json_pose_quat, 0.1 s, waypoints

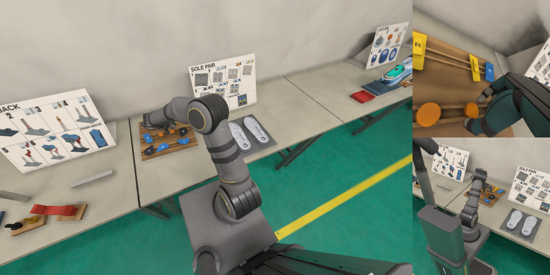R 531 123 33, 0 0 -100, 70 -72 0, 21, tips 13 16 104, 13 62 105, 5 37 61. Base. Head -23 54. Camera 7 131 642, 54 -23 -81, -39 -92 0
{"arm": {"position": [0.531, 0.123, 0.033], "rotation": [0.001, -0.926, -0.377, -0.002], "gripper": 0.021, "thumb": [0.013, 0.016, 0.104], "index": [0.013, 0.062, 0.105], "middle": [0.005, 0.037, 0.061]}, "base": [0.000, 0.000, 0.000], "head": [-0.398, 0.951]}

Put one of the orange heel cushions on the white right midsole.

{"arm": {"position": [0.531, 0.123, 0.027], "rotation": [0.002, -0.929, -0.371, 0.000], "gripper": 0.018, "thumb": [0.013, 0.017, 0.104]}, "head": [-0.392, 0.950]}
